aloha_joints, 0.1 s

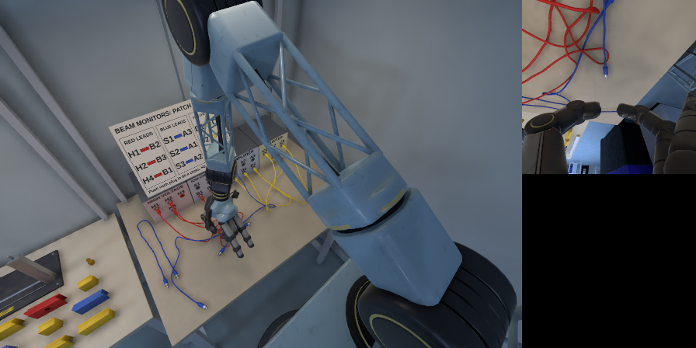R joints -2 56 -3 115 -131 -28 -63, 566 73 139, -17 31 -94, -96 -27 8, 24, tips 0 -25 158, 30 125 157, 0 23 160, -30 125 157. Torso joints 817. Camera 142 217 952, 51 -42 -75, -64 -77 0
[-0.030, 0.985, -0.061, 2.005, -2.280, -0.486, -1.105, 0.16, 0.000, -0.025, 0.158, 0.030, 0.125, 0.157, 0.000, 0.023, 0.160, -0.030, 0.125, 0.157, 0.817]

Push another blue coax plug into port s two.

[-0.024, 0.995, -0.058, 1.997, -2.280, -0.494, -1.108, 0.16, 0.000, -0.025, 0.158, 0.030, 0.126, 0.156, 0.000, 0.023, 0.160, -0.030, 0.126, 0.156, 0.817]
